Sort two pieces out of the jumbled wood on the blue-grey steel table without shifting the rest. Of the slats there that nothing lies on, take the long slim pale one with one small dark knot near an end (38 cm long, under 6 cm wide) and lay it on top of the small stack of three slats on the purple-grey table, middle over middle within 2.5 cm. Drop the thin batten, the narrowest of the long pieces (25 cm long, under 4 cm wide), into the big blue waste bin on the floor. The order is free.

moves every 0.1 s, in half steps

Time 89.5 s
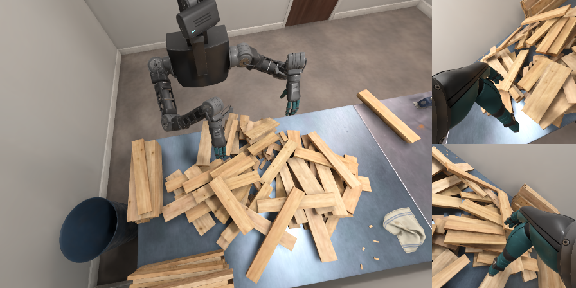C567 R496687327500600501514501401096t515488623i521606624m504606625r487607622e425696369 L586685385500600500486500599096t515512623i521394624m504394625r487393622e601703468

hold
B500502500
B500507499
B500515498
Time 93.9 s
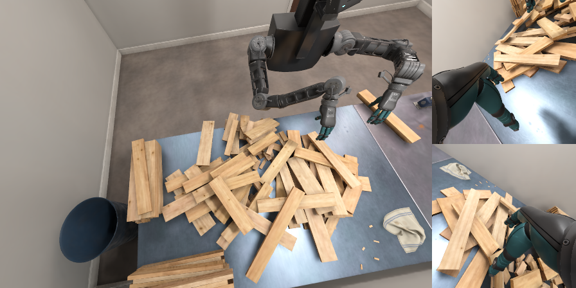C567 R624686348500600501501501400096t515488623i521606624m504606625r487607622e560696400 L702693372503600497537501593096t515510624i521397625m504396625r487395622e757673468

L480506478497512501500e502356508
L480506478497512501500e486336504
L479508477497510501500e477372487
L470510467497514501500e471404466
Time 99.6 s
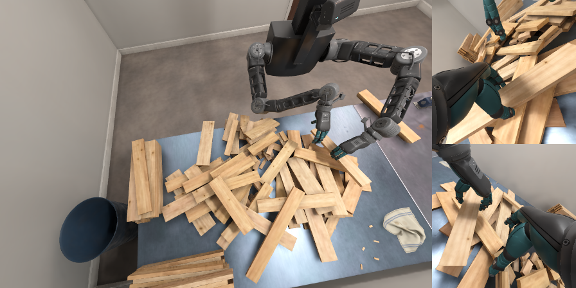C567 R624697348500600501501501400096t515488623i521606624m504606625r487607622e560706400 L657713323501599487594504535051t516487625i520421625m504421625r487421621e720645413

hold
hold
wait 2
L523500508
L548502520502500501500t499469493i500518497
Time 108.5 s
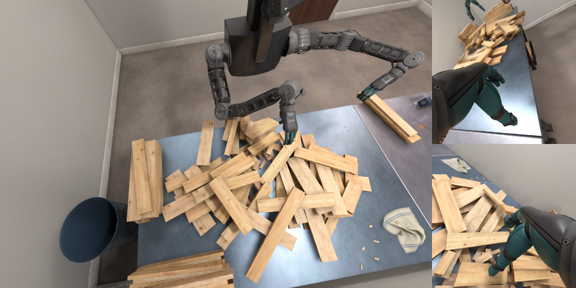C567 R577681341500600501522501402096t515488623i521606624m504606625r487606622e503690381 L723707418499600501585500552083t515502624i521404626m504404625r487404622e689672493

R449516513504470500500t500502501i500498501m500497500e417506493
R443520516505466498500t500511503i500494502m500496501e406502496
R443520516507464499500t500503500i500496500m500495500r500496500e402498500
R445522517507464499500t500506501i500495501m500499500e415504508
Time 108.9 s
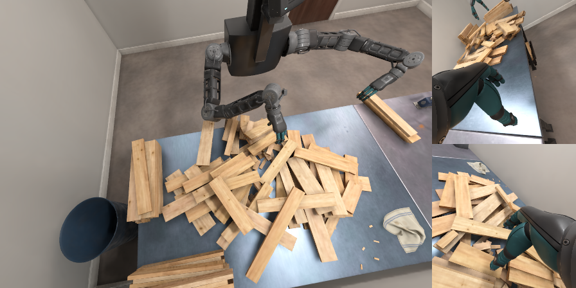C567 R565686345499600505547505412087t515497625i521598627m504601626r488601622e484690380 L722707418499600501585500552083t515502624i521404626m504404625r487404622e689672493

R445522517507464499500t500498499i500501499m500498499
R445522517507464499500t500505501i500502499m500498500
R443520516507464499500t500515501i500498500m500495500r500497500
R441518515506464501500t500501499i500504498m500495500r500496500
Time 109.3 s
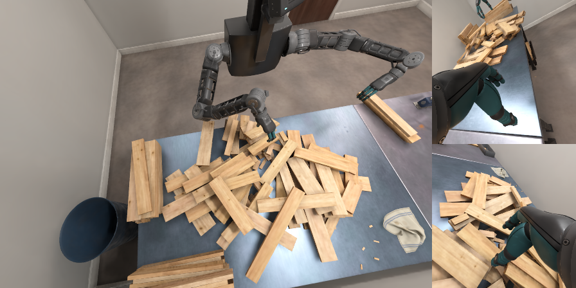C567 R553690349498600509569508428073t515506626i521591628m504597625r488598622e470694384 L722707418499600501585500552083t515502624i521404626m504404625r487404622e689672493

R443518516504464500500i500507498
R445518517505466498500
R447520516507466499500t500501499i500500498m500496500r500495500
R447524516506464501500t500503500i500498498
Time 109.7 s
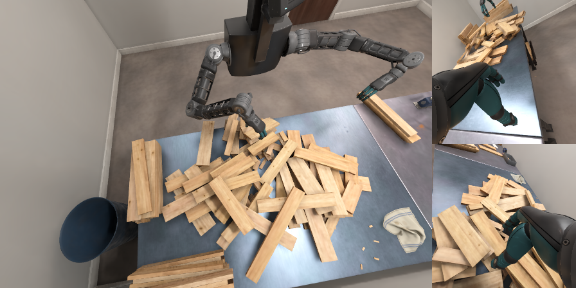C567 R541694352495599512585510448078t515501624i521594627m504593625r488593622e459697390 L722707418499600501585500552083t515502624i521404626m504404625r487404622e689672493

R448528515506464501500i500496498
R448530515507464499500t500508501i500503500m500497500
R448534515507466499500t500503500i500497500m500497500r500498500
R443546516504478500500t500505500m500499500
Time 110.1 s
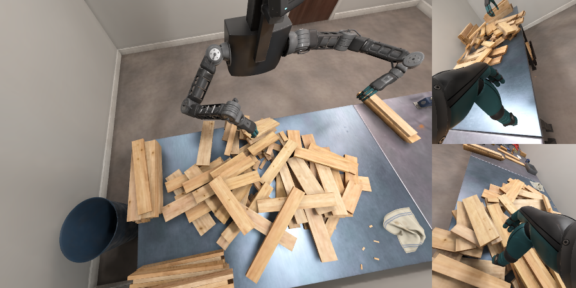C567 R531700355493599514595511469070t515506625i521593626m504590625r488591622e450699396 L722707418499600501585500552083t515502624i521404626m504404625r487404622e689672493

R435560519502490501500t500514500i500489500m500497500r500498500
R434570520t500501500i500502500m500499500
R442570518t500494499i500501499
R456556512
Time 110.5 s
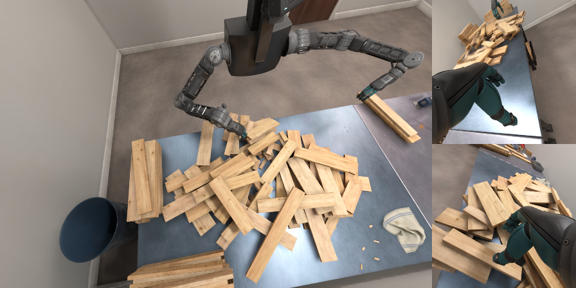C567 R517715360492599514596512474066t515507624i521589625m504588625r488589622e438701409 L722707418499600501585500552083t515502624i521404626m504404625r487404622e689672493

R471540507t500495500
R486522504
hold
hold
hold
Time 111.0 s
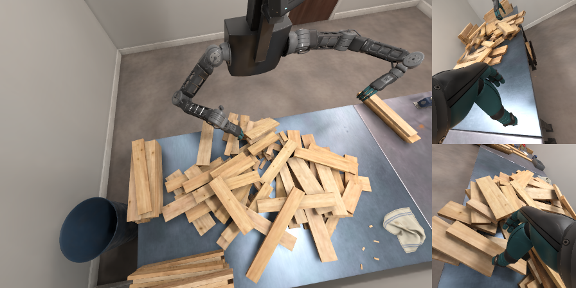C567 R514719360492599514596512474069t515504625i521588625m504588625r488589622e434702414 L722707418499600501585500552083t515502624i521404626m504404625r487404622e689672493

hold
R497514501
R496532503
R494550506498500499500
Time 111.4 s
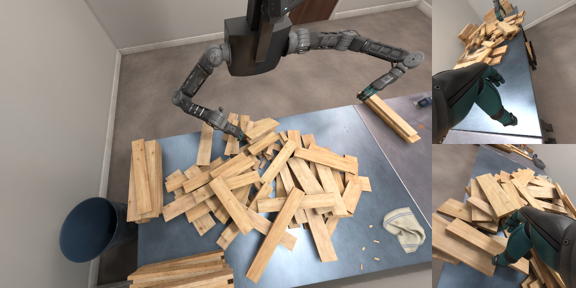C567 R514723361492599514596512474069t515505625i521588625m504588625r488589622e433702416 L722707418499600501585500552083t515502624i521404626m504404625r487404622e689672493

R493558508t500504500i500494501m500495500r500495500
R493556508498500499500
R494548506t500504500r500495500
R498534503t500501500i501500500m500499500
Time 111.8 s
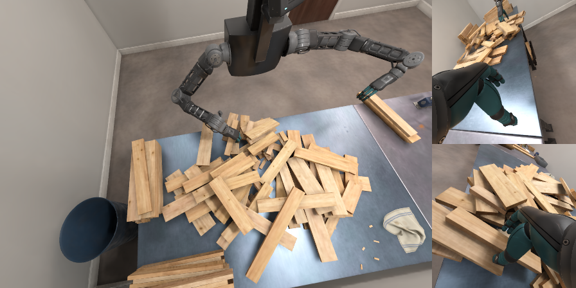C567 R513734362492599513596511474060t515508625i521583626m504584625r488584622e431704421 L722707418499600501585500552083t515502624i521404626m504404625r487404622e689672493

R499522502t500508500i500496500m500498500
R499510502t500502500i500500499m500499500
Rt500507500i500496500m500497500
Rt500499500i500502500m500501500
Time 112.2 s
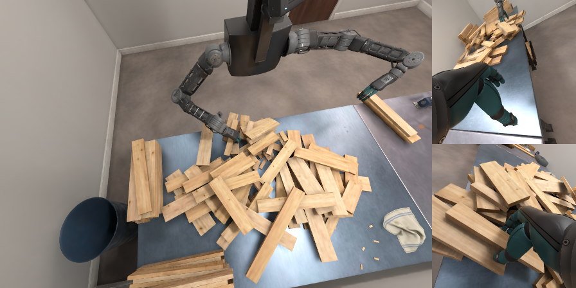C567 R512736362492599513596511474054t515512625i521580625m504582625r488583622e431704422 L722707418499600501585500552083t515502624i521404626m504404625r487404622e689672493

Rt500505500i500494500m500494500r500494500
R502502501499500497500t500511500i500488500m500488500r500488500
Ri500488500m500488500r500488500
Rt500511500m500489500r500488500
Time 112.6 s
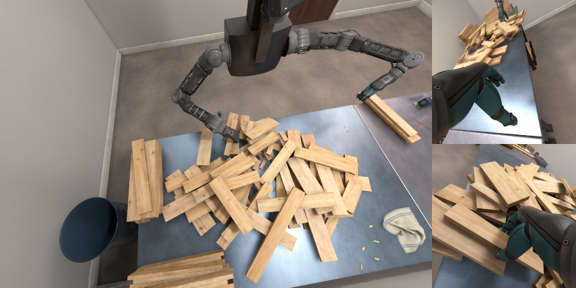C567 R512736362493599513596510474036t515519625i521570626m504570625r488571622e431704423 L722707418499600501585500552083t515502624i521404626m504404625r487404622e689672493

R502502501500500500500t500511500i500501500m500495500r500495500
Rt500502499i500498499m500500499r500493500
Rt501513497i500492498m500497498r500498499
Rt502524493i500485496m500493497r500496499
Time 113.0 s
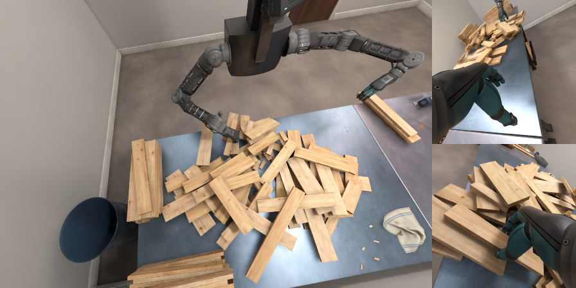C567 R512736362492599513596511474033t515520625i521568625m504568625r487568622e431705422 L722707418499600501585500552083t515502624i521404626m504404625r487404622e689672493

R500500500t503532490i499483495m500492497r500495498
R501486498r500495499
R502466497i499482495m500491498
R501440494t501530491
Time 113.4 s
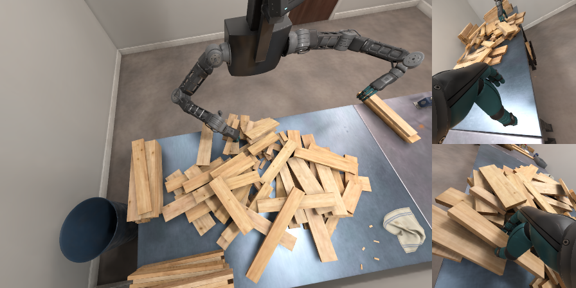C567 R513732362493599513596510474031t517522624i520568625m504568625r487567622e431704421 L722707418499600501585500552083t515502624i521404626m504404625r487404622e689672493

R498422495
R499406497i500481494r501495499
R498396499
R498392499
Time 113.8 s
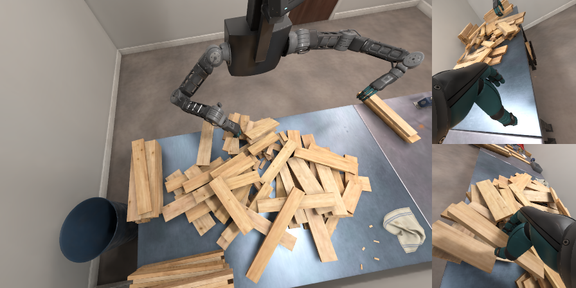C567 R513714361493599513596510474031t516522624i520568625m503567625r487566622e432699415 L722707418499600501585500552083t515502624i521404626m504404625r487404622e689672493

R500392500
R502398501t499530490e521478454
R501406503
R501426503
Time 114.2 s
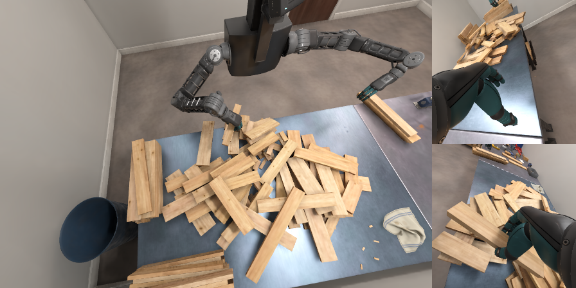C567 R513691362493599513596510473031t516522624i520568625m503568625r487567622e435694406 L722707418499600501585500552083t515502624i521404626m504404625r487404622e689672493

R499448502e502470476
R499472502e495478488
hold
hold
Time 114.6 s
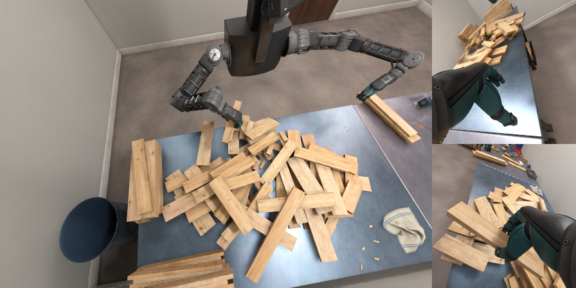C567 R512685362493599513596510474031t516522624i520568625m503568625r487567622e435690402 L722707418499600501585500552083t515502624i521404626m504404625r487404622e689672493

hold
hold
hold
Rt498530491r501494498 B500498500
B500494501
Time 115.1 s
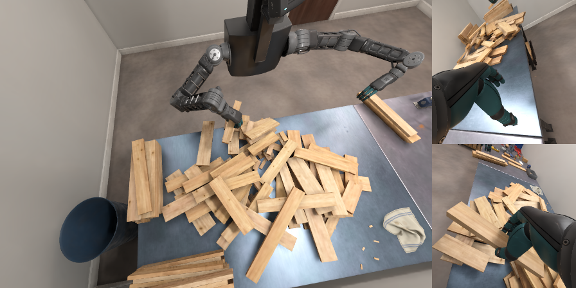C567 R512686362493599513596510474031t515521624i520568625m503568625r488567622e435690402 L722707418499600501585500552083t515502624i521404626m504404625r487404622e689672493

B500488503
B500483504
B500478505
B500474506
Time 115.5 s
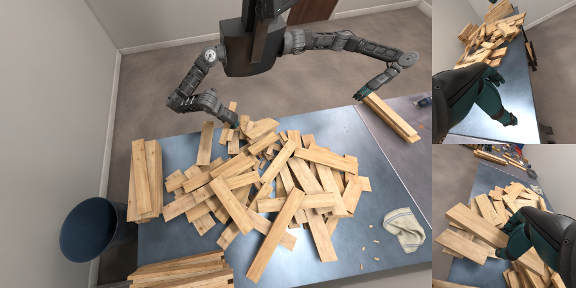C567 R506686360493599513596510475031t514521625i520567625m503567625r488567622e430690400 L715707419499600501585500553083t515502624i521404626m504404625r487404622e682672494

B500469508
B500464509
Rt500529491i500483495m501492497r500495498 B499460509
B498456510
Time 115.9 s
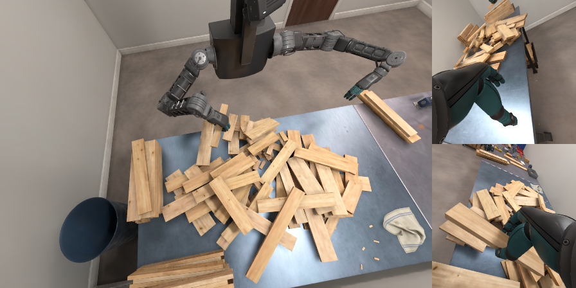C567 R493686357492599513597510477031t514521625i521567625m504567625r487567622e417690395 L701707421499600501583500555083t515502624i521404626m504404625r487404622e667672495

B498452511
B498448513
B498444513
B497441514
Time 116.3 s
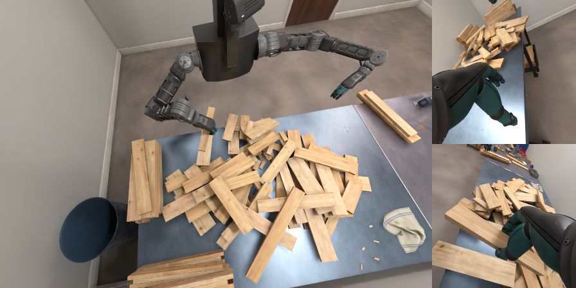C567 R476686352492599512598510481031t514521625i521567625m504567625r487567622e398690387 L681707424499600501581500558083t515502624i521404626m504404625r487404622e645672496

B495438514
B494435515
B494432516
B493430517
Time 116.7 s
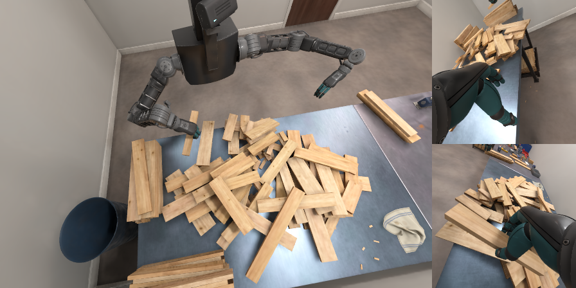C567 R453686346491599512598510485031t514521625i521567625m504567625r487567622e375690378 L655707427499600501578500562083t515502624i521404626m504404625r487404622e617672498

B492428517
R500500500 B491427517
B489426517
B488425518
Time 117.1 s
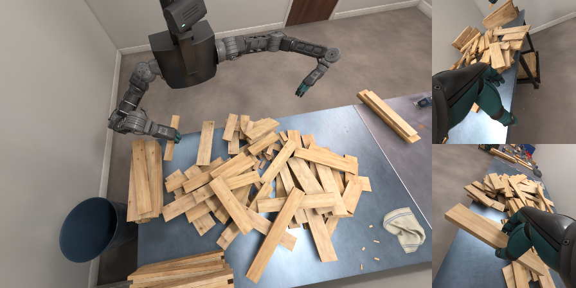C567 R428686340491599512599510490031t514521625i521567625m504567625r487567622e349690368 L625707431499600501575500566083t515502624i521404626m504404625r487404622e584672500

B488424518
B486423518
B485424518
B485425518
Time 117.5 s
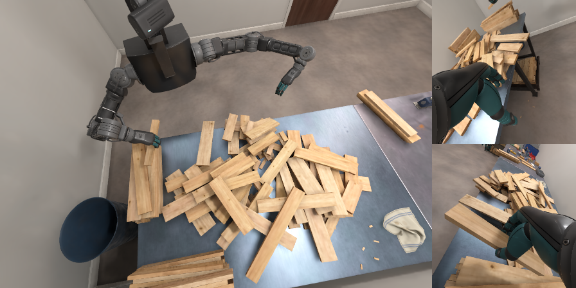C567 R402686334490599511599511496031t514521625i521567625m504567625r487567622e321690357 L594707436499600501572500570083t515502624i521404626m504404625r487404622e549672502

B484426517
B482427517
B482428517
B482430517
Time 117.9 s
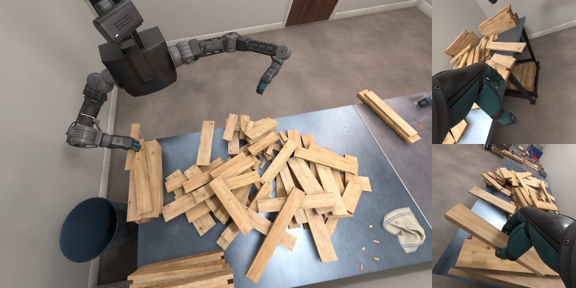C567 R376686329489599511599510501031t514521625i521567625m504567625r487567622e295690347 L563707440499600501568500573083t515502624i521404626m504404625r487404622e515672503

B481432516
B481435516
B481438515
B481441515
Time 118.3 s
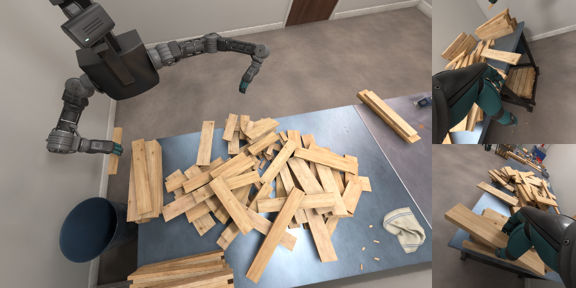C567 R354686324489599510599510505031t514521625i521567625m504567625r487567622e271690339 L535707444499600501565500576083t515502624i521404626m504404625r487404622e484672505

B482444514
B482447513
B483451512
B484455511
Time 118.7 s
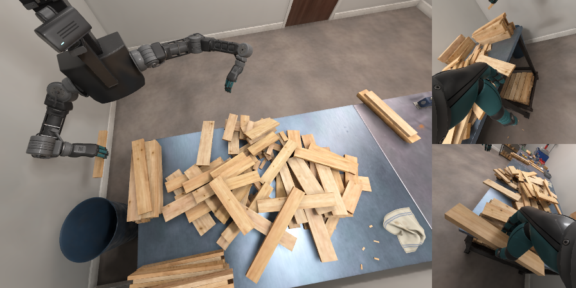C567 R337686321489599510599510509031t514521625i521567625m504567625r487567622e252690332 L515707446499600501562500579083t515502624i521404626m504404625r487404622e458672505

B485459510
B486463509
Rt501529491 B487467509
B488471508
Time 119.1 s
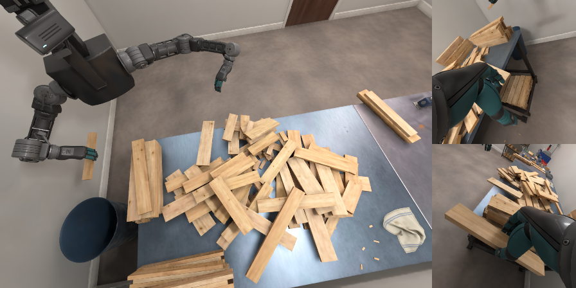C567 R323686318488599509599510512031t515521625i521567625m504567625r487567622e238690327 L496707449499600500559500580083t515502624i521404626m504404625r487404622e439672506

B490476506
B492480505
B494485504
B495489503
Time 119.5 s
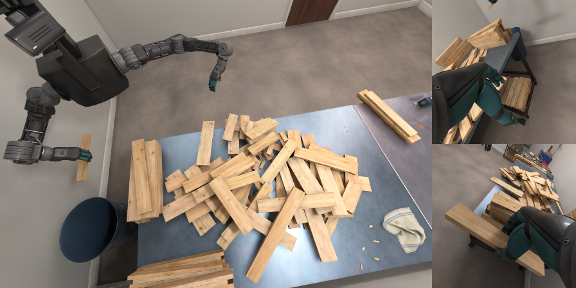C567 R316686316488599509599510513031t515521625i521567625m504567625r487567622e230690324 L487707450499600500558500581083t515502624i521404626m504404625r487404622e428672507

B497494501
hold
hold
hold
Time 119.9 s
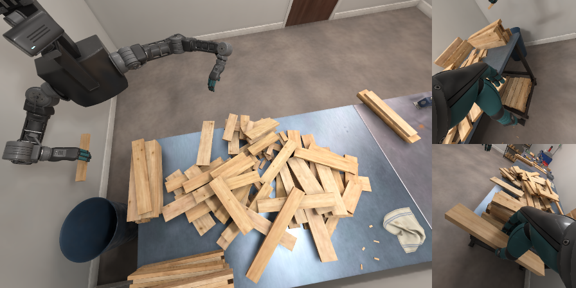C567 R315686316488599509599510513031t515521625i521567625m504567625r487567622e229690323 L486707450499600501558500581083t515502624i521404626m504404625r487404622e426672507

hold
hold
hold
hold
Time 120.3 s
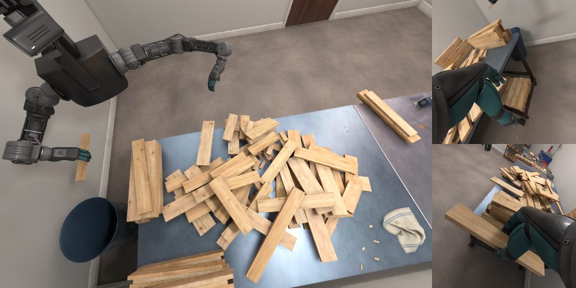C567 R315686316488599509599510513031t515521625i521567625m504567625r487567622e229690323 L486707450499600501558500581083t515502624i521404626m504404625r487404622e426672507

R487510486500508500500
R473524471498516499500
R456540455496526500500
R448552446496532500500
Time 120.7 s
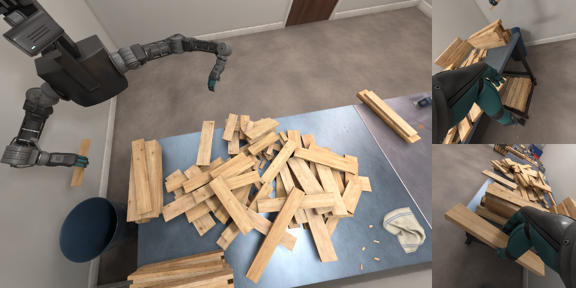C567 R309692309490599509599510499031t515521625i521567625m504567625r487567622e221690327 L486707450499600500558500581083t515502624i521404626m504404625r487404622e426672507

R442558440496536500500
R439560436496538500500
R438558435496538500500
R437558433496538500500e447492546
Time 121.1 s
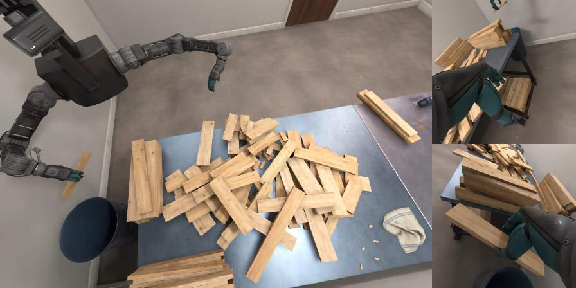C567 R296704296493599509596509472031t515521625i521567625m504567625r487567622e205687337 L486707450499600500558500581083t515502624i521404626m504404625r487404622e426672507

R437558433496538500500e460502544
R438558435496538500500e469512543
R436558434494538499500
R436560434496540500500t502529491i499482494
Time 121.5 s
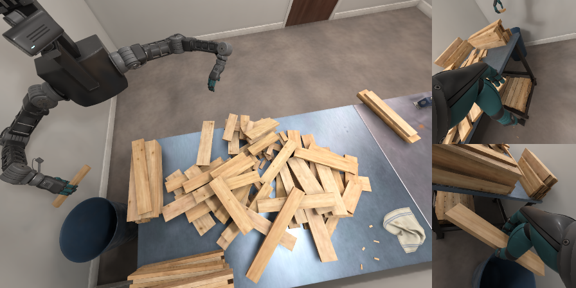C567 R282717282496600507584507446031t515521625i521567625m504567625r487567622e198689346 L486707450499600500558500581083t515502624i521404626m504404625r487404622e426672507

R436560434496540500500
R436558434496538500500
R440562439496538500500
R445564442495538502500
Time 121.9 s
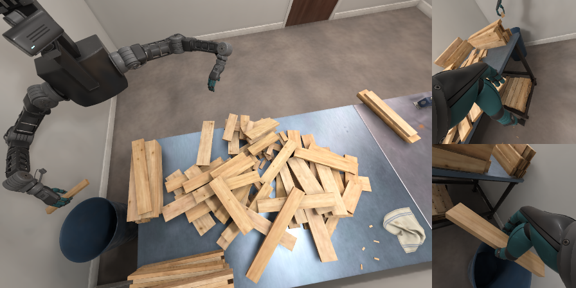C567 R269730269498600506565506425031t515521625i520567625m504567625r487567621e197694352 L486707450499600500558500581083t515502624i521404626m504404625r487404622e426672507

R447564443495538502500
R449566444494538499500
R450568447494540499500
R450572449496538500500
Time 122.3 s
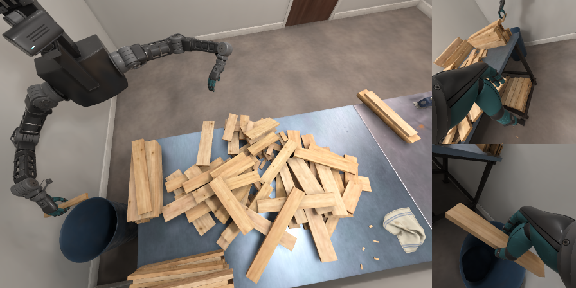C567 R259742258499600503545503411031t515521625i520567625m504567625r487567621e199700354 L486707450499600501558500581083t515502624i521404626m504404625r487404622e426672507

R454576451496536500500
R456580452496530500500
R462590454497518501500
R468596455
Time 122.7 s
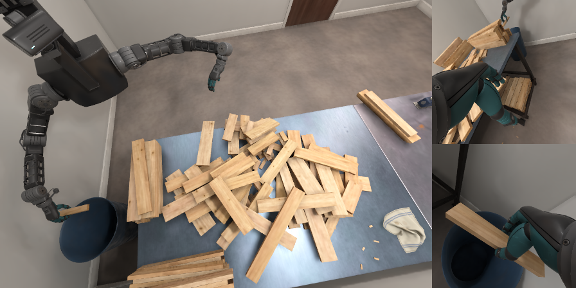C567 R248762247500600501525501403031t515521625i520567625m504567625r487567621e205706354 L486707450499600501558500581083t515502624i521404626m504404625r487404622e426672507

R472598457
R471600461
R473602467
R476602473498500499500
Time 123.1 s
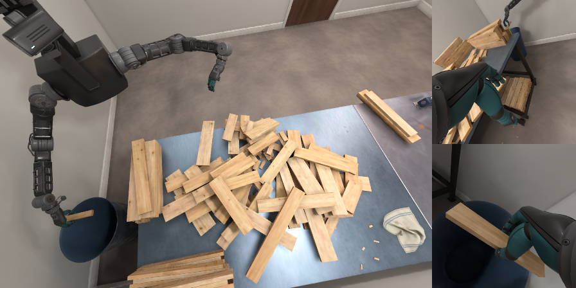C567 R241784240500600501525501403031t515521625i520567625m504567625r487567621e215711348 L486707450499600501558500581083t515502624i521404626m504404625r487404622e426672507

R481598476
R486590481
R493566484
R497544489
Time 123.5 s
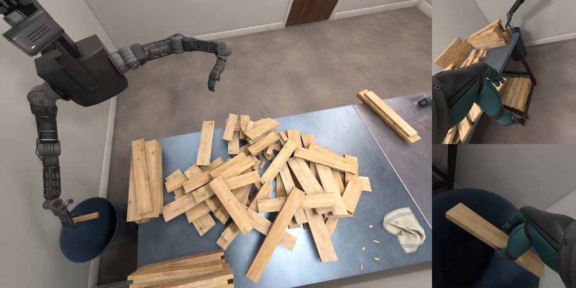C567 R238800236500600501525501403031t515521625i520567625m504567625r487567621e228713341 L486707450499600501558500581083t515502624i521404626m504404625r487404622e426672507

R499522493
Rt500530491
hold
hold
R498496499t500516497i500491498m500496499r501498499
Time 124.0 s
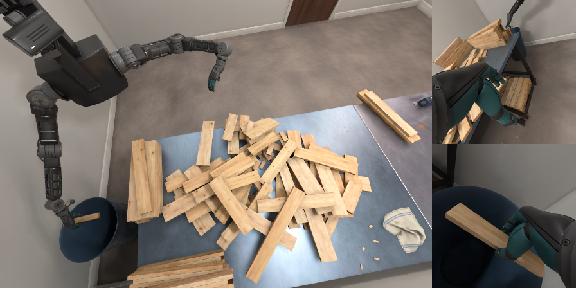C567 R238802236500600500525500403031t515521625i520567625m504567625r487567621e232712338 L486707450499600501558500581083t515502624i521404626m504404625r487404622e426672507

Rt501500500i500499500m500499500r500499500
R498494499t500498500i500502500m500502500r500502500
R500490500t500497500i500504500m500504500r500504500
R503476504t500492500i500511500m500510500r500512500
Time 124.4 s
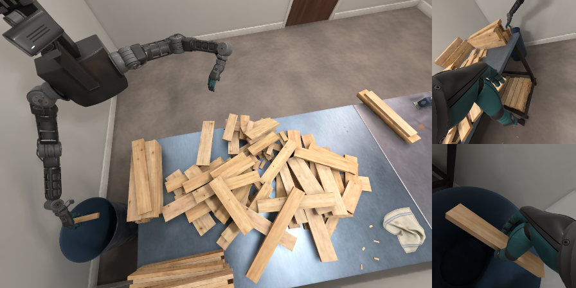C567 R237801236500600500525500403037t515518625i521570626m504569625r487569621e231712339 L486707450499600501558500581083t515502624i521404626m504404625r487404622e426672507

R503462511t500487499i500517500m500515500r500514500
R501442519t500491500m500514500r500513500
R499428522i500507500m500508500r500508500
R499430518
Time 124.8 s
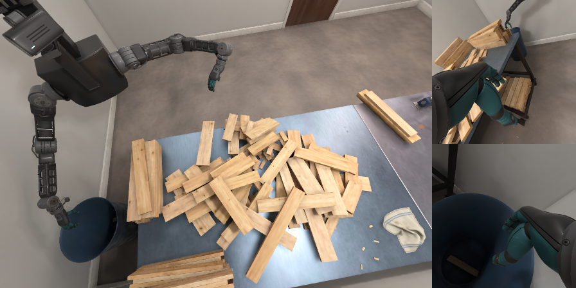C567 R238790239500600500525500403064t515507625i521586626m504585625r487584622e219712347 L486707450499600500558500581083t515502624i521404626m504404625r487404622e426672507

R502446513t500501500r500502500
R503470506
hold
hold
